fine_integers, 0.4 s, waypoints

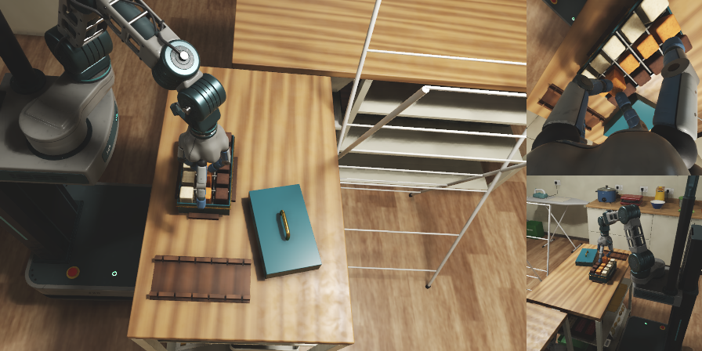R 433 -86 140, 0 0 -100, 100 -1 0, 13, tips 0 -16 157, 103 0 153, 0 16 158, -102 0 154. Base. Camera 492 -594 1011, 9 49 -87, 100 0 10
43257,-8591,14028,-22355,-22037,70,1332,0,-1642,15737,10274,0,15327,0,1590,15770,-10208,0,15350,0,0,0

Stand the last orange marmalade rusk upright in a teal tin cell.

43247,-8636,9807,-22373,-22053,60,0,0,-1104,15498,10240,0,15346,0,817,15408,-10171,0,15370,-7,0,0
